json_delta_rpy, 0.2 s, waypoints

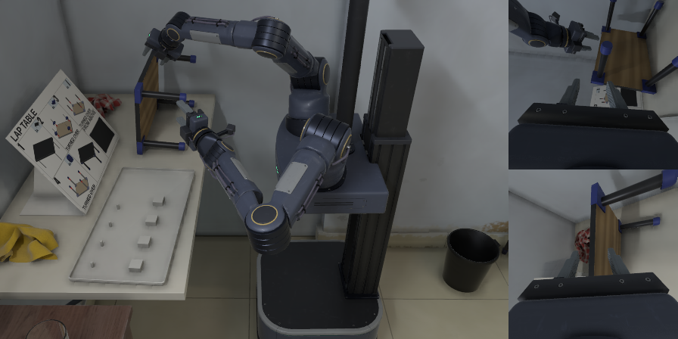R 586 -258 273, 51 -55 -66, -82 -9 -56, 54. L 469 23 216, 55 -82 16, 11 -12 -99, 50. Base. Camera 265 1280 918, -1 -81 -59, -100 1 0

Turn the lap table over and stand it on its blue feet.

{"right": {"position": {"x": 18.5, "y": 29.0, "z": -1.2}, "rotation": {"roll": 9.0, "pitch": 16.6, "yaw": 0.8}}, "left": {"position": {"x": -9.6, "y": 24.7, "z": 7.2}, "rotation": {"roll": 0.0, "pitch": -0.1, "yaw": -0.1}}}
